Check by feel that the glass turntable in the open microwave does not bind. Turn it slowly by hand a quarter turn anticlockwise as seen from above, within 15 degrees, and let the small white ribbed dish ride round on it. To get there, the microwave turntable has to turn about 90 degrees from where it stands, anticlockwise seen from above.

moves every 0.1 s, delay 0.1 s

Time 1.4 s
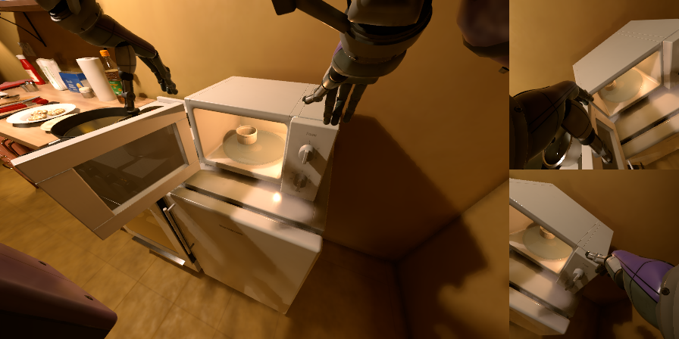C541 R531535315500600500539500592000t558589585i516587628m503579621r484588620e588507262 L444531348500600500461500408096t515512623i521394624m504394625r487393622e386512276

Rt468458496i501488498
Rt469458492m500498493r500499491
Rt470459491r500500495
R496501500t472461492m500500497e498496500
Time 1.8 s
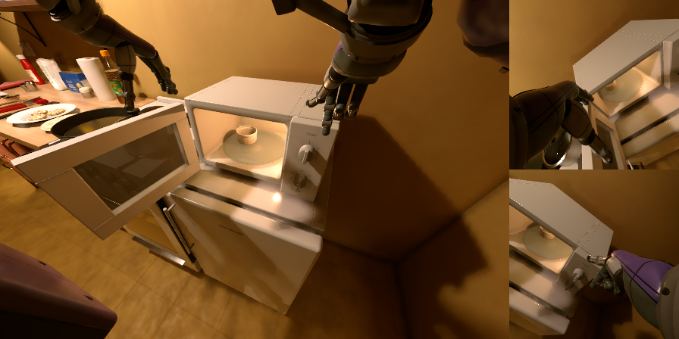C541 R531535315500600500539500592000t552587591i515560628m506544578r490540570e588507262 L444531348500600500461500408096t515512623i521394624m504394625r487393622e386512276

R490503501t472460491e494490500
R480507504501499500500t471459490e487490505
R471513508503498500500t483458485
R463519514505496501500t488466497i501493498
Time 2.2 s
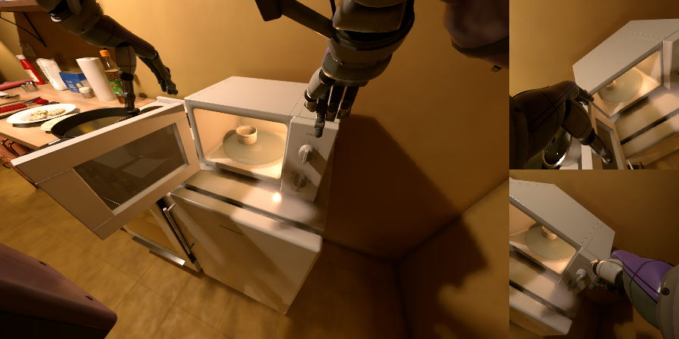C541 R527537316500600500538500592000t536580586i516554626m506544575r490540567e585504262 L444531348500600500461500408096t515512623i521394624m504394625r487393622e386512276

R460525518508494502500t493488498
R460530521510492502500i500503501
R463531522512490502500t493491499i499503501
R464532524514489503500t493491498
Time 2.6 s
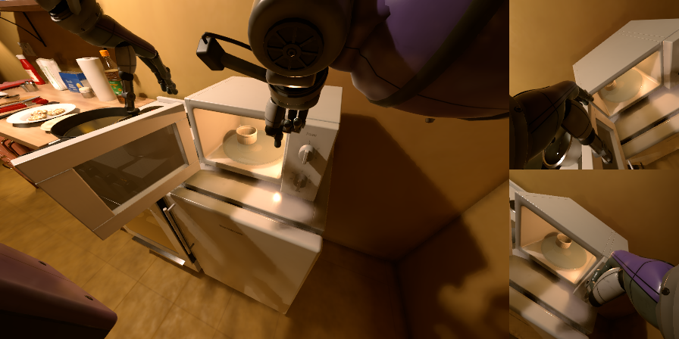C541 R511546323498599510531491595000t531556583i519540622m506544575r490540567e576508270 L444531348500600500461500408096t515512623i521394624m504394625r487393622e386512276

R467531525515489503500t493491499
R468532527515488503500t493491498
R470532528515488503500t493491499i499507503
R471533530515489503500t493491498
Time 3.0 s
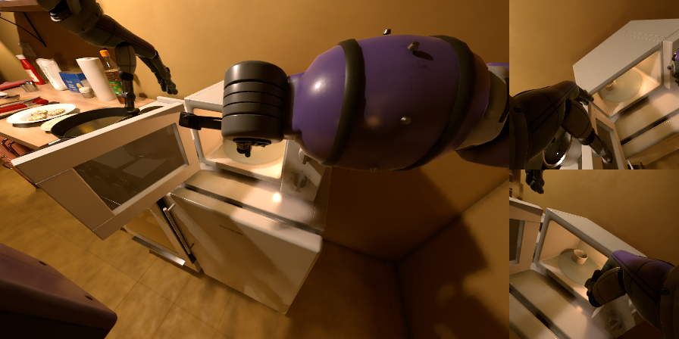C541 R496560334492595529516473595000t531555583i519537620m506544575r490540567e569518276 L444531348500600500461500408096t515512623i521394624m504394625r487393622e386512276

R472534533514489503500
R475533535512491502500t493491499e485547506
R478533537510492502500e482555504
R483529538507495502500e479534503
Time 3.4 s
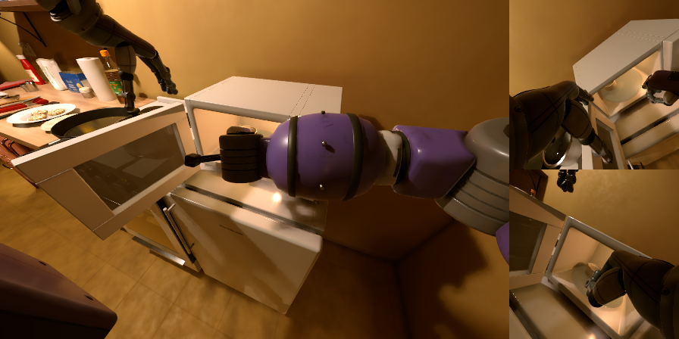C541 R484573349483588544503456590000t531555583i519537620m506544575r490540567e562533280 L444531348500600500461500408096t515512623i521394624m504394625r487393622e386512276

R489524538505497501500e475510504
R495517532e478500504
R500510524e486503502
R502504514
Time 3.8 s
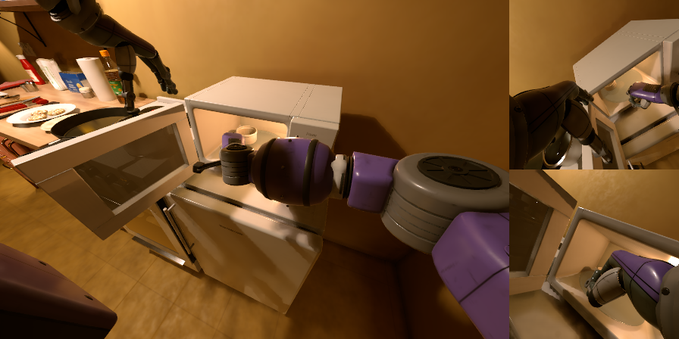C541 R478583363480585549499450587000t531555583i519537620m506544575r490540567e553541281 L444531348500600500461500408096t515512623i521394624m504394625r487393622e386512276

R502501506
hold
hold
R501500501
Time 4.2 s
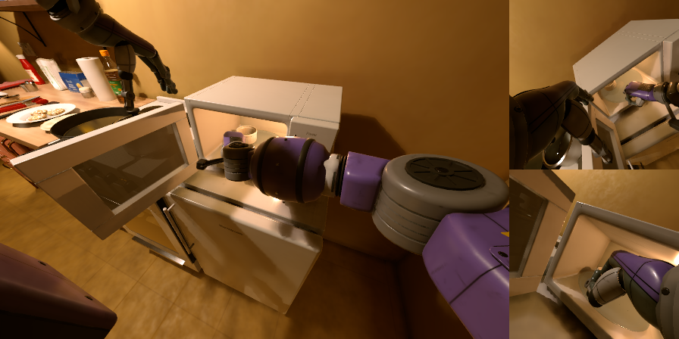C541 R479584367480585549499450586000t531555583i519537620m506544575r490540567e551541281 L444531348500600500461500408096t515512623i521394624m504394625r487393622e386512276

R502500506
R503501512e496508499
R504503519e491514499
R507506525e488516498
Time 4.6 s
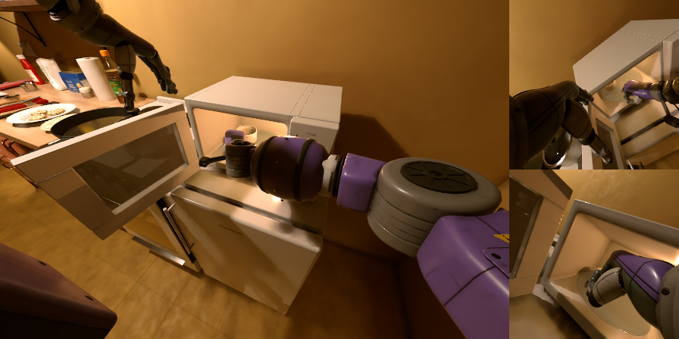C541 R480585370480585549499450587000t531555583i519537620m506544575r490540567e550543281 L444531348500600500461500408096t515512623i521394624m504394625r487393622e386512276

R508507527e483512499
R507508525e481507499
R505511520e481506499
R504515515e482507498
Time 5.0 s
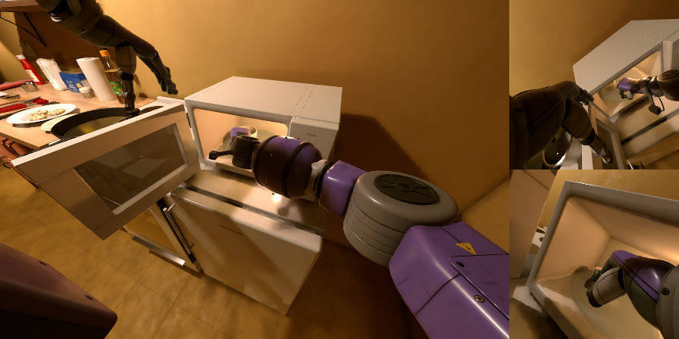C541 R483588381480585549499450587000t531555583i519537620m506544575r490540567e544548281 L444531348500600500461500408096t515512623i521394624m504394625r487393622e386512276

R502515509
R501514504
R500514501
R500512500
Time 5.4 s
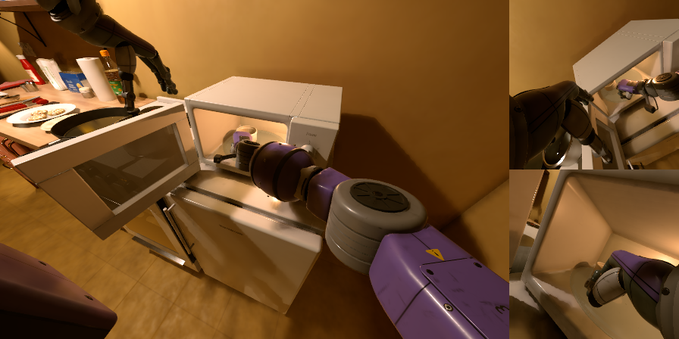C541 R483594384480585549499450587000t531555583i519537620m506544575r490540567e537550280 L444531348500600500461500408096t515512623i521394624m504394625r487393622e386512276

R500507500e497500500
R500505500e498498500
Ri498509504e498500500
Ri498510504
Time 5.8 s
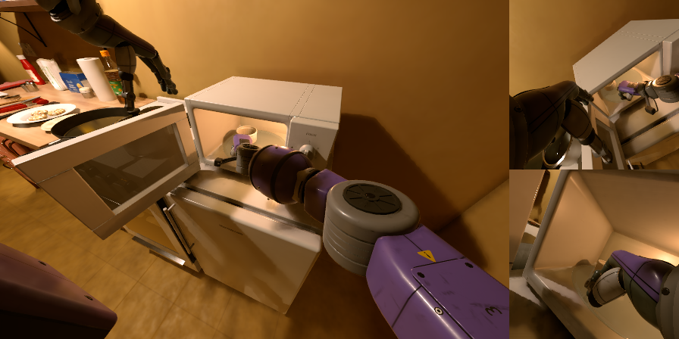C541 R483596385480584549499449586000t531555583i519537620m506544575r490540567e536551280 L444531348500600500461500408096t515512623i521394624m504394625r487393622e386512276

R501505501i498512505
Ri498512504
Ri498513505
R503504500i497514505
R503504500500502499500i497515505
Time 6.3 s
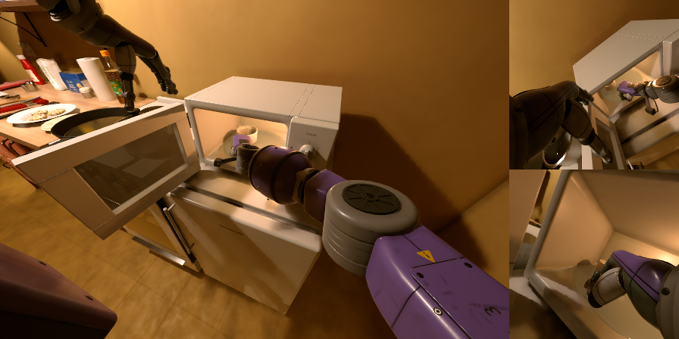C541 R483596384479585549499449586000t531554583i519540621m506544575r490540567e536551280 L444531348500600500461500408096t515512623i521394624m504394625r487393622e386512276

R504504498500503498500i497515505e502496501
R505504497500504498500i497517505e503493501
R508503496500505497500i497517505e505493502
R509503494500506496500i497518505e505494502
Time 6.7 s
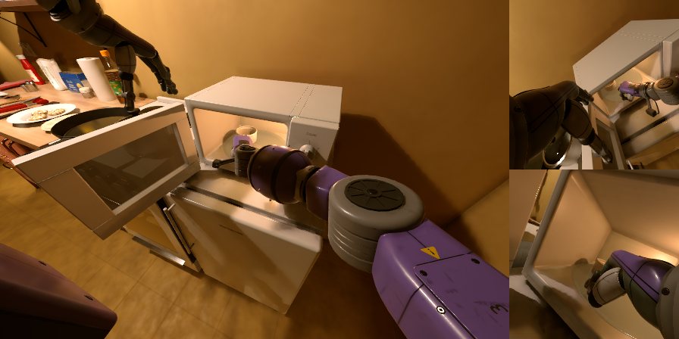C541 R484596383483585550502449586000t531554583i518541622m506544575r490540567e537549280 L444531348500600500461500408096t515512623i521394624m504394625r487393622e386512276

R510503493500507495500i497519505
R511503493500507494500i497520506
R511503494500507494500
R511503495500507494500i496521506
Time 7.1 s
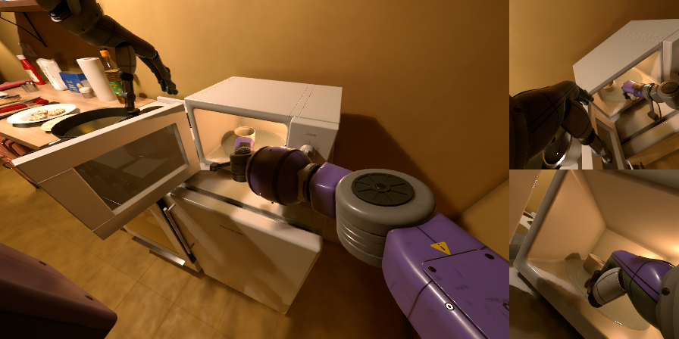C541 R488596380494585552506448585000t531555583i518542622m506544575r490540567e539547281 L444531348500600500461500408096t515512623i521394624m504394625r487393622e386512276

R512503495500507494500
R513503495499506494500i496521506
R513503496499506494500i496524506
R513503497499506494500t493491498i496524506e502504499
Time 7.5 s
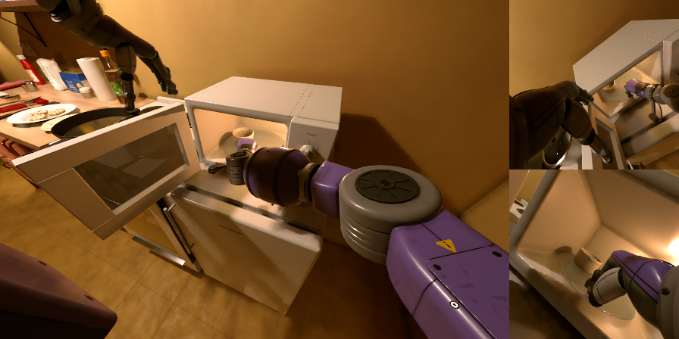C541 R493596378505585552509448585000t531556583i518544623m506544575r490540567e540546281 L444531348500600500461500408096t515512623i521394624m504394625r487393622e386512276

R513502498499505494500i496524505
R514502498499505494500
R514502500499505494500
R513502500499504495500i496523505
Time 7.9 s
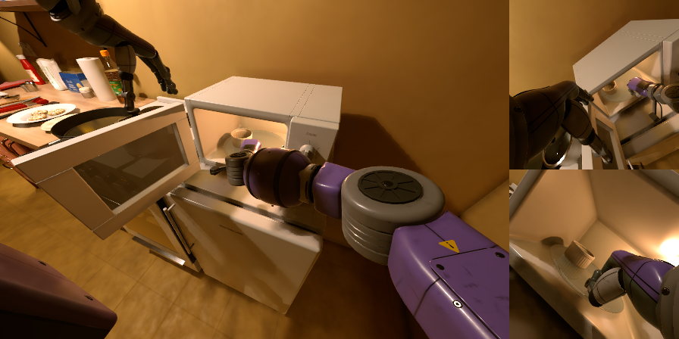C541 R498596376516585551511447584000t531556583i518545624m506544575r490540567e541546281 L444531348500600500461500408096t515512623i521394624m504394625r487393622e386512276

R512502500499504495500e501504499
R513502501499504494500
R513503502499503494500t493490499i496523505
R513503502499503494500t493491498i496523505
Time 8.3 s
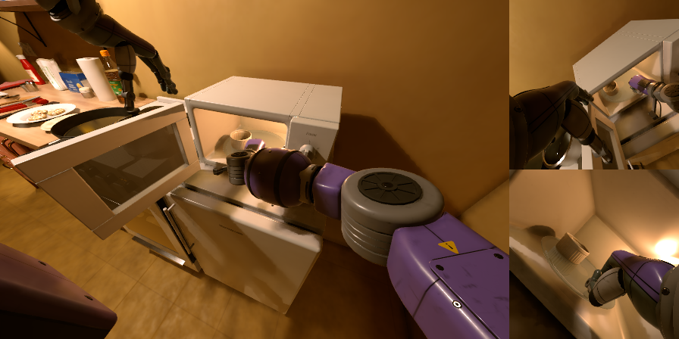C541 R504596377525584549511447584000t531557584i518546624m506544575r490540567e541547281 L444531348500600500461500408096t515512623i521394624m504394625r487393622e386512276

R513502503499502495500
R513502504499502495500
R513501505499502494500t494492498i500501500
R510500504499501494500t496495498i502484497e497504499
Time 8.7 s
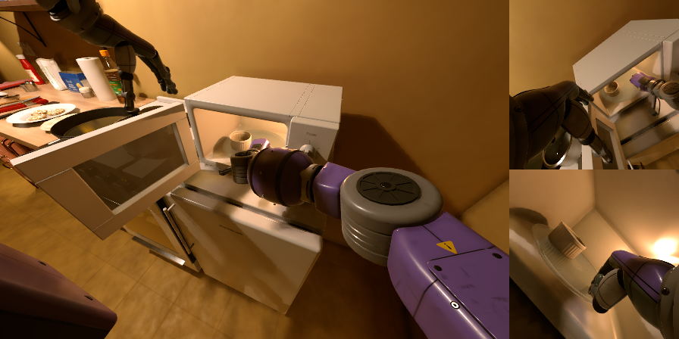C541 R509597378533582547510448585000t524548582i514567628m506544575r490540567e541547281 L444531348500600500461500408096t515512623i521394624m504394625r487393622e386512276

R511500504499501495500i503483497
R512501505499501495500i502486497
R511501506498501495500i501494498
R511501507498500495500
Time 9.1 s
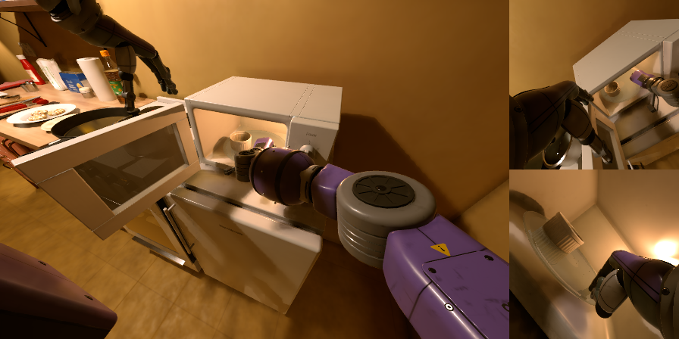C541 R514597380540580545507448585000t521544580i517551625m506543575r490540567e540548281 L444531348500600500461500408096t515512623i521394624m504394625r487393622e386512276

R510502507499500495500
R509502506499500495500i500497499
R507502505499500496500
R505502505499499497500i501496499
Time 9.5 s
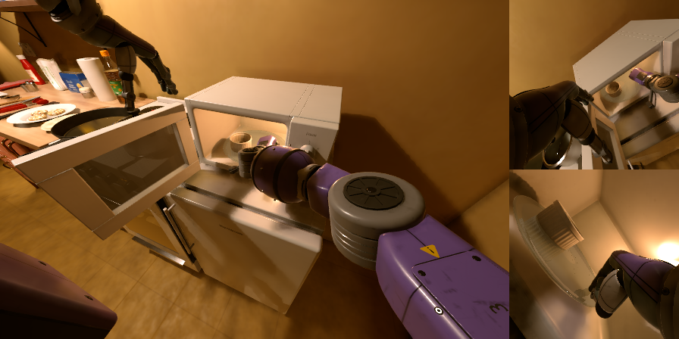C541 R518596382545578544503450586000t521544580i517550625m506543575r490540567e537548281 L444531348500600500461500408096t515512623i521394624m504394625r487393622e386512276

R503502503
R502502502i501496499
Ri501496499
Ri500496499
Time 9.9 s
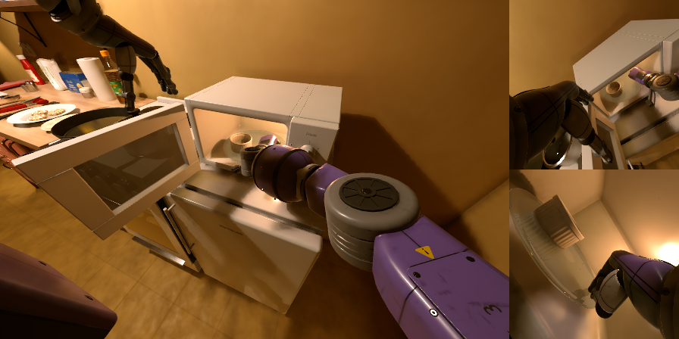C541 R519596384547577544501450587000t521544580i517548625m506543575r490540567e536549280 L444531348500600500461500408096t515512623i521394624m504394625r487393622e386512276

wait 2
R500499499
R499494498i500498499
R495488497500500502500e508496502
R490484495501500504500
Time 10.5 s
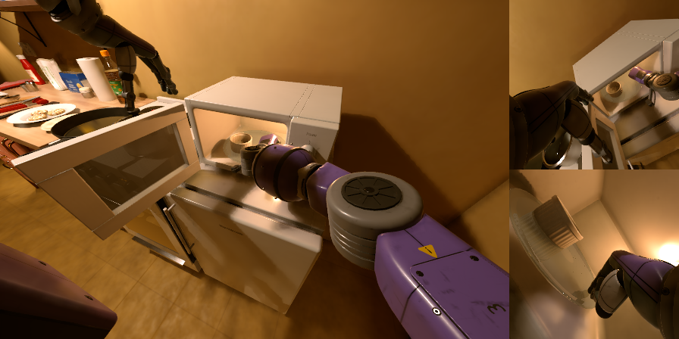C541 R519595383546577544501450587000t521544580i518545623m506543575r490540567e537548281 L444531348500600500461500408096t515512623i521394624m504394625r487393622e386512276

R484487491501501506500
R480492489502501507500
R480501489501500506500
R484507491501500504500i500502501
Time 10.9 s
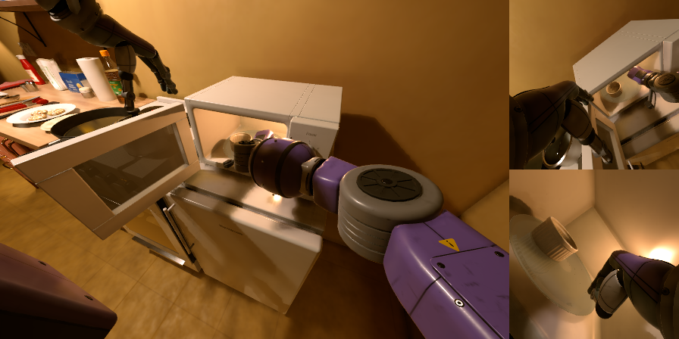C541 R513590380541580545506449586000t521543580i518544623m506543575r490540567e540545281 L444531348500600500461500408096t515512623i521394624m504394625r487393622e386512276

R487512493
R491513495500500501500
R494512497500500501500i499502501
R497510499
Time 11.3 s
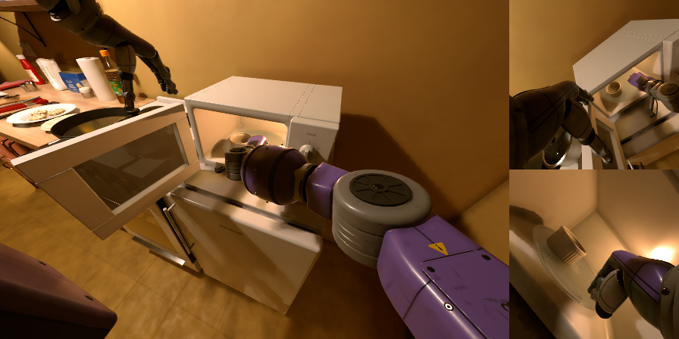C541 R507594377537581545508448585000t521544580i518546624m506544575r490540567e538548281 L444531348500600500461500408096t515512623i521394624m504394625r487393622e386512276

R499507500
R500506500i500502501
R500506500
hold
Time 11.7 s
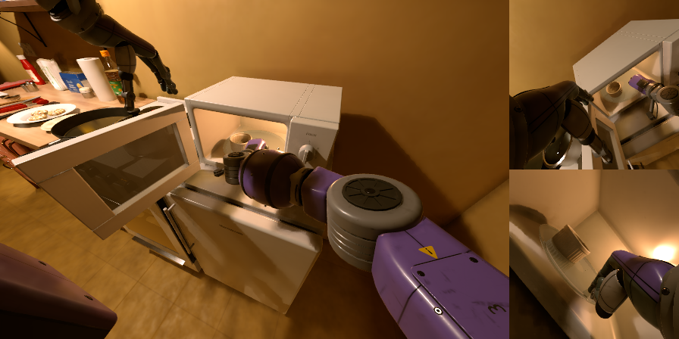C541 R506596377537581546508448585000t521544580i517547624m506544575r490540567e536549281 L444531348500600500461500408096t515512623i521394624m504394625r487393622e386512276

hold
R501506502
R502506502
R504506502i500499500
R506506502
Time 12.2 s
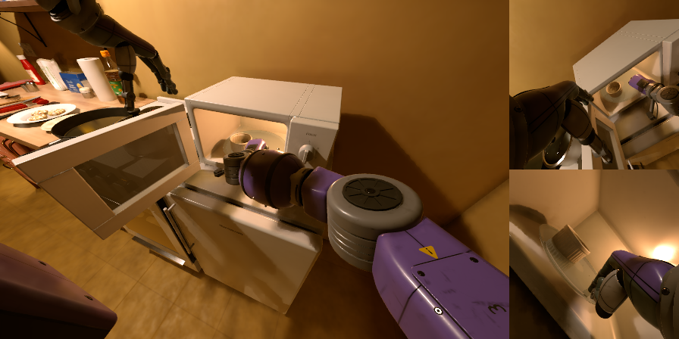C541 R507596377537581546508448585000t521544580i517549625m506544575r490540567e536549281 L444531348500600500461500408096t515512623i521394624m504394625r487393622e386512276

R507506503
R509506504
R511506504
R512506505
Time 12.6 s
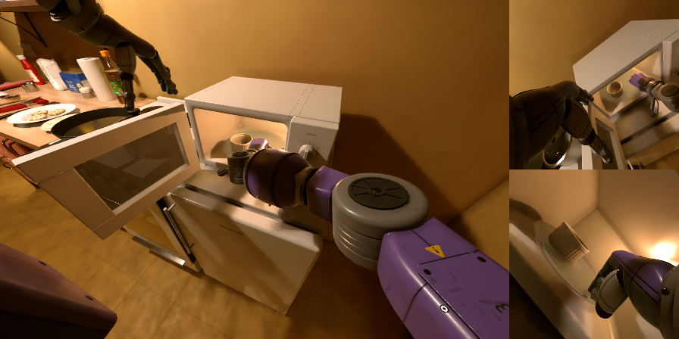C541 R510596378537581546508448585000t521544580i517548625m506544575r490540567e538549281 L444531348500600500461500408096t515512623i521394624m504394625r487393622e386512276

R511506505
R511506506
R511506506
R509506505
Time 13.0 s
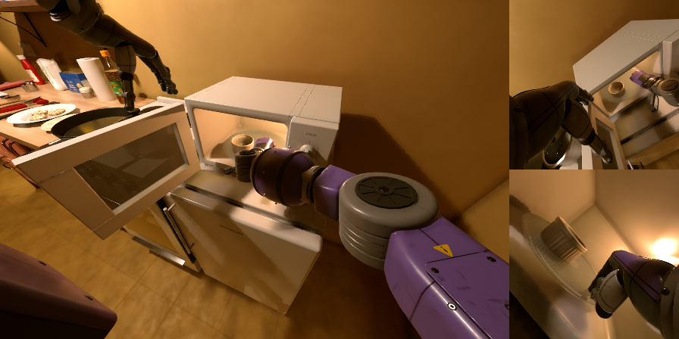C541 R514597380537581546508448585000t521544580i517549625m506544575r490540567e541548281 L444531348500600500461500408096t515512623i521394624m504394625r487393622e386512276

R508506504i500498499
R506505504
R504505503
R503505502i500498499
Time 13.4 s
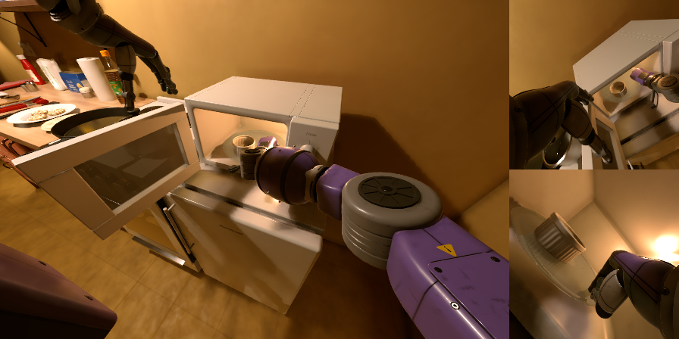C541 R516597381537581546508448585000t521544580i517548624m506544575r490540567e541548281 L444531348500600500461500408096t515512623i521394624m504394625r487393622e386512276

hold
hold
hold
R501501499
R500496498
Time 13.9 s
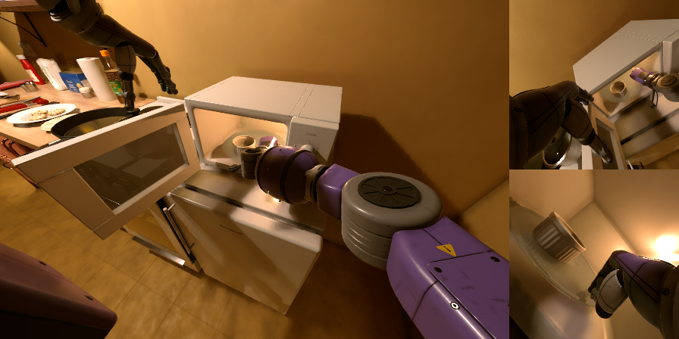C541 R517596381537581546508448585000t521544580i517547624m506544575r490540567e541548281 L444531348500600500461500408096t515512623i521394624m504394625r487393622e386512276

R496487494499500501500
R490480489499500502500i500499500
R481477480498501505500i500503501
R473480472498501508500i500502501
